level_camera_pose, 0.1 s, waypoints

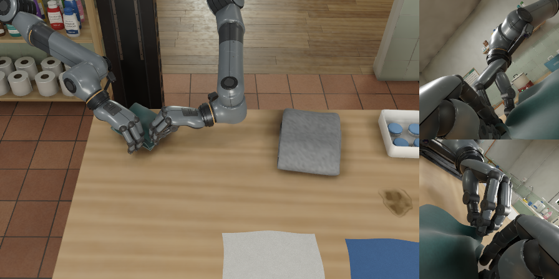R -200 922 892, 24 95 -18, 76 -30 -58, 6, tips 17 35 124, 24 57 125, 6 58 125, -14 59 121. L -141 899 901, -66 73 -17, 71 68 17, 0, tips 17 -39 125, 24 -55 126, 6 -52 125, -13 -48 121. Camera 1803, 0 71 70, 100 0 0
R450731473524595482576470442006t500500500i500500500m500500500r500500500 L465725475434573483571568517000t500500500i500500500m500500500r500500500

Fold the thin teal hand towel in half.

R450731473524595482576470442012t501495501i500501500m500500499 L465725474434573483571568517000t502478492i499516494m500506497r499500500
